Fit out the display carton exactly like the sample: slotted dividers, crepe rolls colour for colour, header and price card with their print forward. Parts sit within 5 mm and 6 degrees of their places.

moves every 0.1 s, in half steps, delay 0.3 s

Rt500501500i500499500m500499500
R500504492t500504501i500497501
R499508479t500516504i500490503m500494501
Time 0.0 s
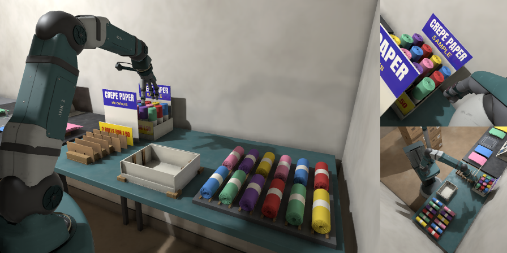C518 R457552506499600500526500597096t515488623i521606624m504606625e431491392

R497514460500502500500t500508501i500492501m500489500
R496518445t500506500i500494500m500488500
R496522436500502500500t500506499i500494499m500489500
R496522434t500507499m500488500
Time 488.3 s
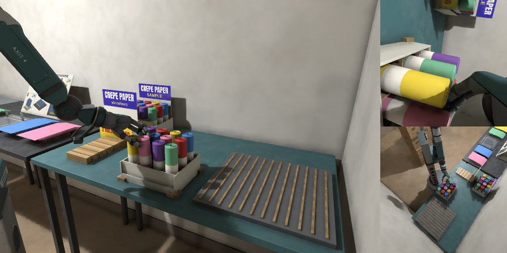C518 R462570432579557476532495595037t515520625i521572625m504572625e369466396

hold
hold
R500494500
R500488500
R500478500
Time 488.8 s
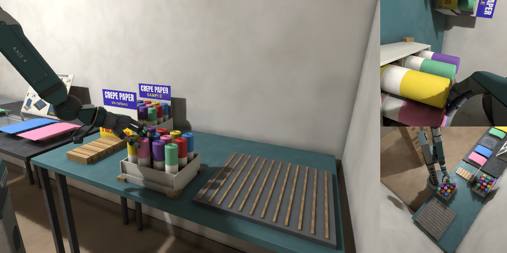C518 R462570432579557476532495595044t515517625i521576626m504576625e369466396

R500468500
R500462500
R500460500
R500470500
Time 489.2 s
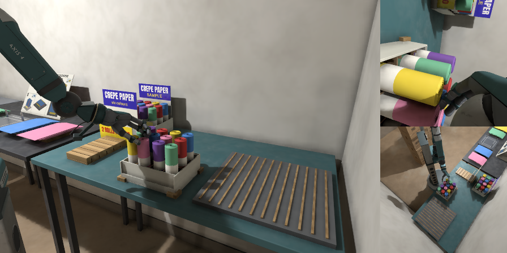C518 R462567432579557476532495595044t515517625i521576626m504576625e366465395

hold
hold
hold
hold
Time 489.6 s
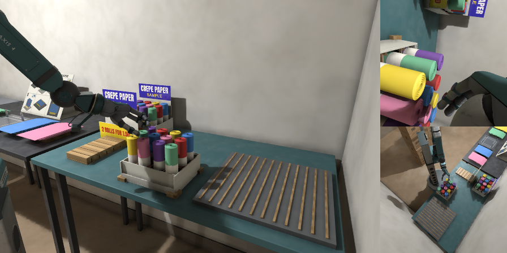C518 R462560432579557476532495595044t515517625i521576626m504576625e360464392

B500500502
B500500512
B500500529
B500500547
R499500502 B500500559
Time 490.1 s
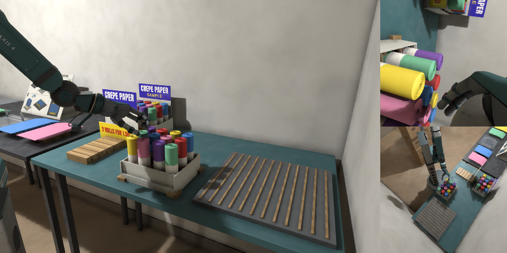C518 R462560433579557476532495595044t515517625i521576626m504576625e360464391

B500500563
B500500559
B500500548
B500500531
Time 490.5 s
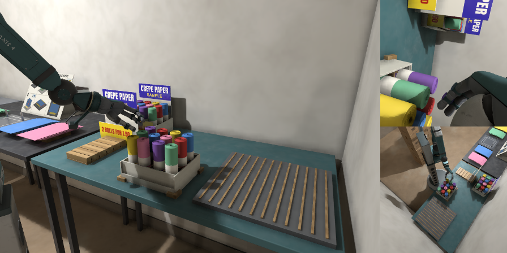C518 R454560445581557486521495598044t515517625i521576626m504576625e357464392

R500498500
R502498499
R502500499
hold
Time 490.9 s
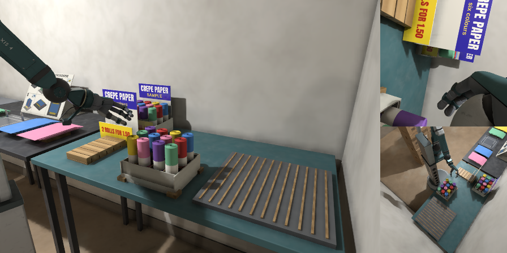C518 R443560458582557498506495600044t515517625i521576626m504576625e355464392

hold
hold
R495492510502500506500t500501500
R492484521506500510500t500503500i500499500
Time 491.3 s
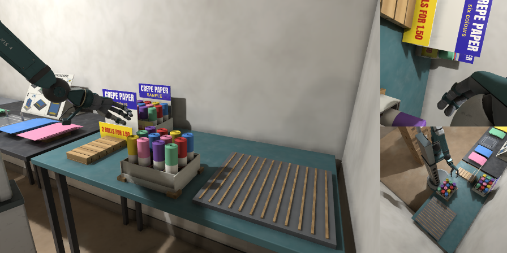C518 R443560458582557498506495600044t515517625i521576626m504576625e355463392

R487472533509502516500t500502500i500498500m500499500
R482462543510502523500i500499500
R475452554512504529500t500505499i500496499m500498499
R470448563513506533500t500503500i500497500m500496500
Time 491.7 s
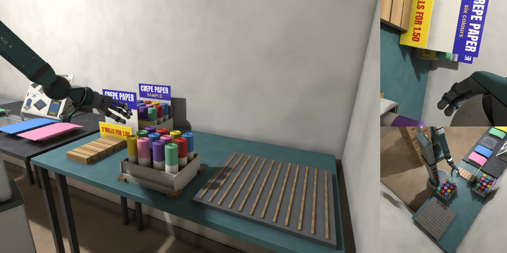C518 R442559460580560498507493600043t515518625i521576626m504576625e354463391

R470448569513506533500t500506499i500496500m500498500
R470450572512508535500t500502500m500497500
R470454575512508535500t500504500i500498500m500499500
R469456580509510535500t500509499i500494499m500497500
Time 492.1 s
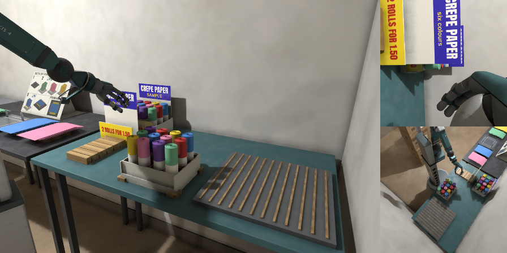C518 R437550471567574502512487598036t515522624i521572625m504574625e350463389

R469460586508510536500t500501500i500498500m500499500
R471466592506512534500t500506499i500494499m500497500
R473474596505512533500t500499500i500501500m500499500
R472482602502512533500t500505499i500497499m500498499
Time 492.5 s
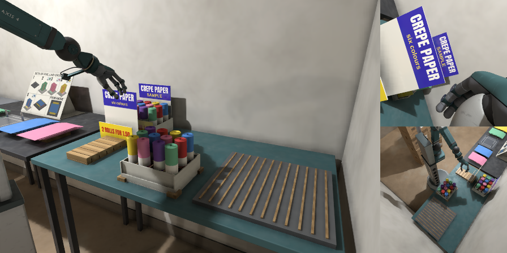C518 R431540486546588504522484596029t516527624i521569625m504571625e351463392

R472486602501512531500t500499500i500501500m500499500
R474490598501514528500t500504499i500496499m500498499
R478498584501512523500t500498501i500502501m500501501
R482506567500510518500t500506499i500497500m500498500
